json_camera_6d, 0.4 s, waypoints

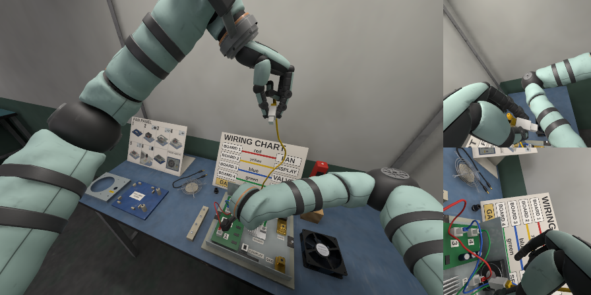R 96 184 498, 36 67 64, -17 -63 76, 31, tips 12 9 105, 13 69 105, 5 36 63. L 90 -63 260, 8 97 25, -98 12 -17, 0, tips 7 -31 104, 18 -46 106, 5 -38 53. Base. Camera 644, 0 -82 -57
{"right": {"position": [0.096, 0.184, 0.498], "rotation": [-0.917, 0.382, 0.113, -0.170, -0.631, 0.757], "gripper": 0.031, "thumb": [0.012, 0.009, 0.105], "index": [0.013, 0.069, 0.105], "middle": [0.005, 0.036, 0.063]}, "left": {"position": [0.090, -0.063, 0.260], "rotation": [0.190, 0.229, -0.955, -0.979, 0.120, -0.166], "gripper": 0.000, "thumb": [0.007, -0.031, 0.104], "index": [0.018, -0.046, 0.106], "middle": [0.005, -0.038, 0.053]}, "base": [0.000, 0.000, 0.000]}

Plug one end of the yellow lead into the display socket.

{"right": {"position": [0.108, 0.191, 0.502], "rotation": [-0.909, 0.358, 0.213, -0.068, -0.634, 0.771], "gripper": 0.025, "thumb": [0.012, 0.014, 0.105], "index": [0.013, 0.065, 0.105], "middle": [0.005, 0.036, 0.062]}, "left": {"position": [0.090, -0.063, 0.261], "rotation": [0.191, 0.230, -0.954, -0.979, 0.119, -0.167], "gripper": 0.000, "thumb": [0.015, -0.048, 0.097], "index": [0.016, -0.030, 0.098], "middle": [0.005, -0.037, 0.054]}, "base": [0.000, 0.000, 0.000]}
